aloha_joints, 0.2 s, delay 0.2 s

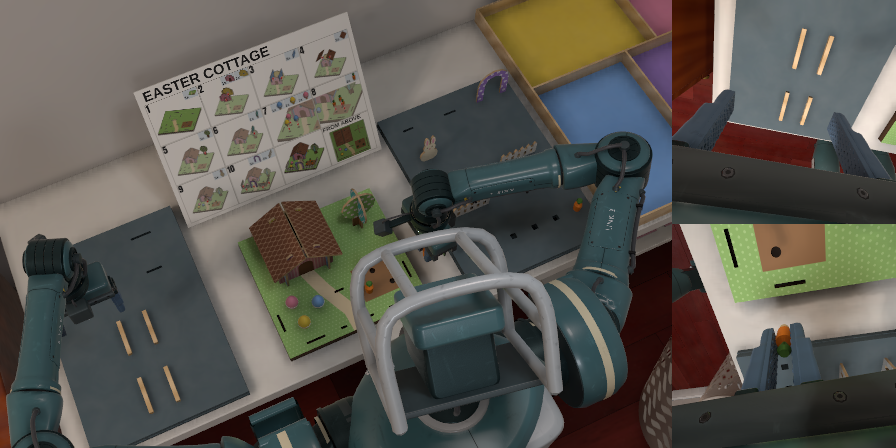R joints 86 47 -96 120 -97 84 -20, 378 -161 92, 0 0 -100, 100 8 0, 14. L joints 127 68 -125 93 -77 89 22, 451 419 216, 0 0 -100, 1 -100 0, 90. Torso joints 380. Base. Camera -272 242 1614, 45 -16 -88, -41 -91 -4
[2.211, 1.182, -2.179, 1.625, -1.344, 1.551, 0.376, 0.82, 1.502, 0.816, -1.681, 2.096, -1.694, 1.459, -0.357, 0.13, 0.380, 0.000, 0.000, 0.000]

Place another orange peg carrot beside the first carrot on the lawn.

[2.213, 1.182, -2.178, 1.625, -1.342, 1.554, 0.376, 0.82, 1.513, 0.534, -1.685, 1.870, -1.660, 1.449, -0.462, 0.00, 0.379, 0.000, 0.000, 0.000]
